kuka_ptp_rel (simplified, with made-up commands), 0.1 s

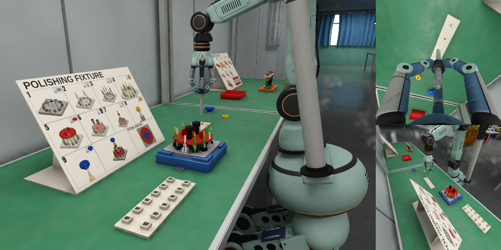R joints -1 -16 116 -1 67 10, 320 5 169, 0 -1 -100, 99 -15 1, 21, tips 0 -19 146, 16 9 146, -16 9 146. Torso joints 102. Base. Camera -66 1028 347, 38 -88 -29, -92 -40 0

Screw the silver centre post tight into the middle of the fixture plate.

PTP_REL {A1 -4.88, A2 -0.77, A3 -0.15, A4 -1.02, A5 1.08, A6 1.39}
GRIP(6.4)
